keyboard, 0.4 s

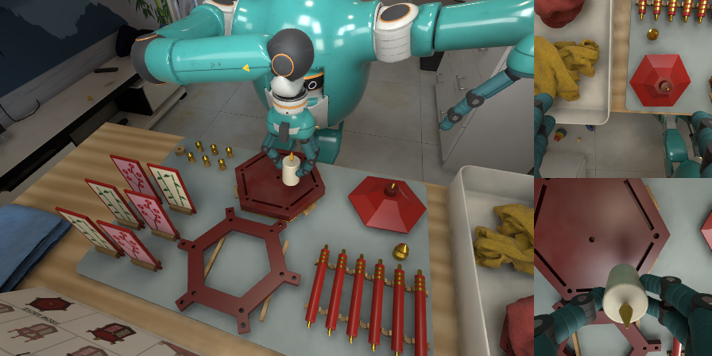R 22 417 410, 0 100 0, 94 0 -33, 28, tips 0 -23 145, 12 23 147, -12 22 146. L 341 282 332, 0 100 0, -94 0 33, 126, tips 0 75 145, 12 -74 147, -12 -74 147. Base. Camera 1340, -5 74 67, 100 7 0

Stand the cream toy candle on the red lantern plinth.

R> a25 f24 w48 l1 x14
